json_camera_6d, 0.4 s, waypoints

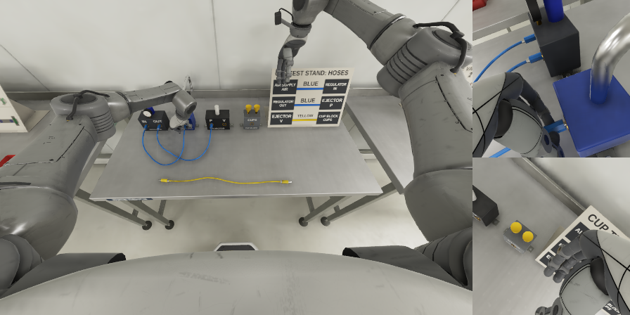R 188 -304 619, 3 91 42, -6 -41 91, 43, tips 14 21 134, 25 80 135, 7 80 135, -11 81 131. L -279 -158 871, 20 29 93, 97 -22 -14, 0, tips 18 -39 121, 19 -62 121, 7 -48 68, -11 -47 60. Base. Camera 1505, 0 -57 -82
{"right": {"position": [0.188, -0.304, 0.619], "rotation": [-0.998, 0.050, -0.041, -0.058, -0.414, 0.908], "gripper": 0.043, "thumb": [0.014, 0.021, 0.134], "index": [0.025, 0.080, 0.135], "middle": [0.007, 0.080, 0.135], "ring": [-0.011, 0.081, 0.131]}, "left": {"position": [-0.279, -0.158, 0.871], "rotation": [-0.164, -0.931, 0.326, 0.965, -0.220, -0.142], "gripper": 0.000, "thumb": [0.018, -0.039, 0.121], "index": [0.019, -0.062, 0.121], "middle": [0.007, -0.048, 0.068], "ring": [-0.011, -0.047, 0.060]}, "base": [0.000, 0.000, 0.000]}

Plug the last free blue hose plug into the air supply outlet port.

{"right": {"position": [0.187, -0.304, 0.621], "rotation": [-0.998, 0.051, -0.041, -0.058, -0.412, 0.909], "gripper": 0.043, "thumb": [0.013, 0.021, 0.134], "index": [0.025, 0.079, 0.135], "middle": [0.007, 0.080, 0.135], "ring": [-0.011, 0.080, 0.131]}, "left": {"position": [-0.280, -0.169, 0.878], "rotation": [-0.160, -0.933, 0.323, 0.965, -0.216, -0.145], "gripper": 0.000, "thumb": [0.022, -0.071, 0.104], "index": [0.025, -0.035, 0.102], "middle": [0.007, -0.048, 0.068], "ring": [-0.011, -0.046, 0.061]}, "base": [0.000, 0.000, 0.000]}
